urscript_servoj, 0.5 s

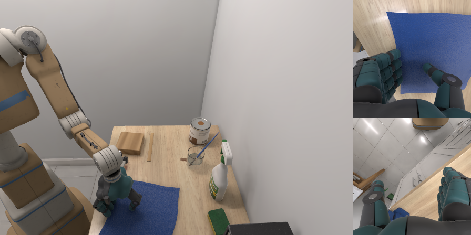R joints 55 15 61 18 -114 -81, 662 -243 1107, 0 0 -100, 0 100 0, 156, tips 0 -96 181, 43 93 184, 14 93 184, -14 93 184, -43 93 184. L joints 28 2 82 2 -105 -141, 560 201 941, 6 2 -100, 85 52 6, 59, tips 0 44 180, 43 -41 183, 14 -41 183, -14 -41 183, -43 -41 183. Torso joints 689. Camera 982 -21 1757, -48 61 -63, 75 65 6
servoj([0.9660, 0.2696, 1.0604, 0.3081, -1.9944, -1.4134]) # right
rq_move(0) # right
set_thumb([0.000, -0.096, 0.181]) # right
set_index([0.043, 0.093, 0.184]) # right
set_middle([0.014, 0.093, 0.184]) # right
set_ring([-0.014, 0.093, 0.184]) # right
set_little([-0.043, 0.093, 0.184]) # right
servoj([0.4948, 0.0392, 1.4291, 0.0375, -1.8359, -2.4566]) # left
rq_move(158) # left
set_thumb([0.000, 0.044, 0.180]) # left
set_index([0.043, -0.041, 0.183]) # left
set_middle([0.014, -0.041, 0.183]) # left
set_ring([-0.014, -0.041, 0.183]) # left
set_little([-0.043, -0.041, 0.183]) # left
set_torso([0.689])

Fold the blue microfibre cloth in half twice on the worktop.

servoj([0.9665, 0.2694, 1.0590, 0.3081, -1.9939, -1.4136]) # right
servoj([0.4785, 0.0289, 1.4405, 0.0257, -1.8311, -2.4680]) # left
rq_move(157) # left
set_index([0.043, -0.041, 0.184]) # left
set_middle([0.014, -0.041, 0.184]) # left
set_ring([-0.014, -0.041, 0.184]) # left
set_little([-0.043, -0.041, 0.184]) # left
